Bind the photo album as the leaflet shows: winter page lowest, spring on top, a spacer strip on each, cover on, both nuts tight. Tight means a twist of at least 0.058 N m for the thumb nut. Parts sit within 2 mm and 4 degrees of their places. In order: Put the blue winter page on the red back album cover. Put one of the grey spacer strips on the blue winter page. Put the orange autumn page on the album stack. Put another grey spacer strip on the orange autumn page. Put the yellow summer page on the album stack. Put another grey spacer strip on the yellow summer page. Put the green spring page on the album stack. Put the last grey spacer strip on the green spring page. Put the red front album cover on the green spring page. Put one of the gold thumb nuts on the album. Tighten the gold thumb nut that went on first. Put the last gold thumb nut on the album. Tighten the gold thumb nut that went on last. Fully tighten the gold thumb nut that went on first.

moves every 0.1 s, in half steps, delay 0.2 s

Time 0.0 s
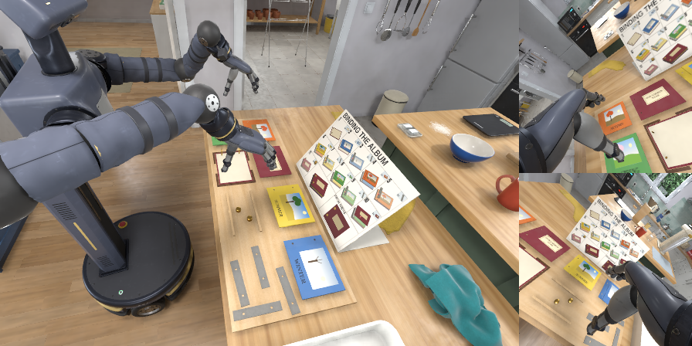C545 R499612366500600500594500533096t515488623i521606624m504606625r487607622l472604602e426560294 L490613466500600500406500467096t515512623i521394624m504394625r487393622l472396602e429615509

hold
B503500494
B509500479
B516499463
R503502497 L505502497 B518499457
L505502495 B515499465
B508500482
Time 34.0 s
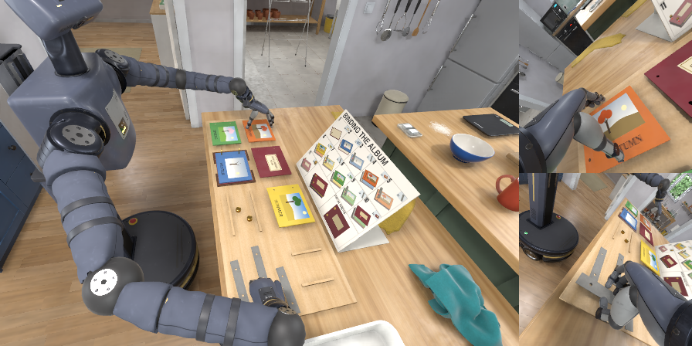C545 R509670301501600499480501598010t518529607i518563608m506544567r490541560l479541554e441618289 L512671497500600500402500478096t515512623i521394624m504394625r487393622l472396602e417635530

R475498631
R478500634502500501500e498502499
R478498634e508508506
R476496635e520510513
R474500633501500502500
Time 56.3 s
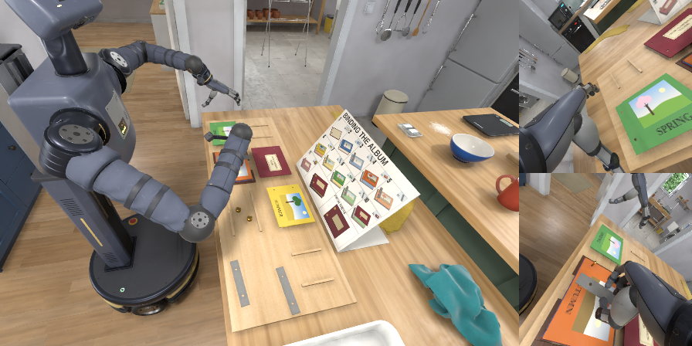C545 R484668436496600500485499599010t518529607i518563608m507544566r490541559l479541554e469639339 L466657512501600500402501478096t515535607i521371608m505370609r487370605l470376584e373614549

R487512543
R494514524
hold
hold
hold
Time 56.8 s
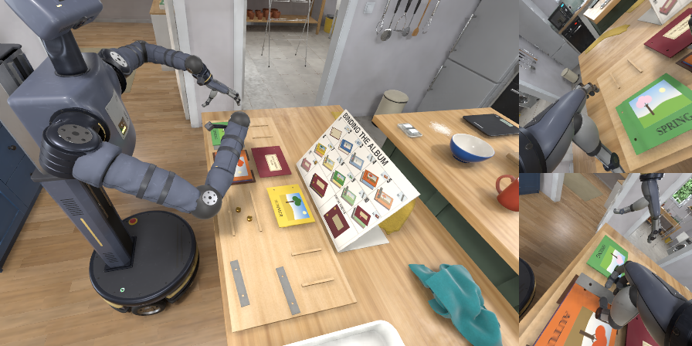C545 R480670452496600500478499598010t518529607i518563608m507544566r490541559l479541554e471640355 L466658512501600500402501478096t515535607i521371608m505370609r487370605l470376584e373614549

R498500501
hold
R500500500 L499500498
hold
hold
hold
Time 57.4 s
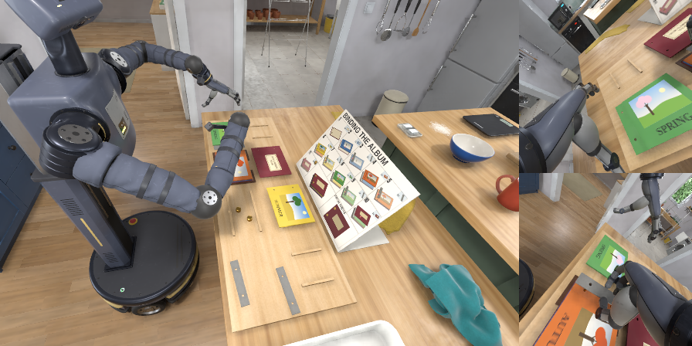C545 R480670452496600500478499598010t518529607i518563608m507544566r490541559l479541554e471640355 L466658512501600500402501478096t515535607i521371608m505370609r487370605l470376584e373614549

R500502500499500498500
R500506500
R500508500
R500510500
R500510500499500498500
R500508500
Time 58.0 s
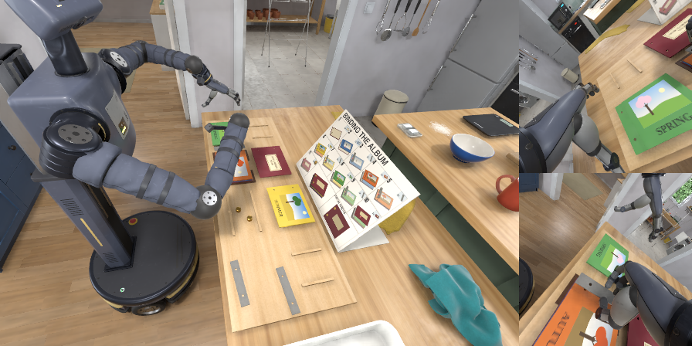C545 R480672452497600500478499598010t518529607i518563608m507544566r490541559l479541554e471640355 L466658512501600500402501478096t515535607i521371608m505370609r487370605l470376584e373615549

R500506500
R500506500
R500508500
R500500500
hold
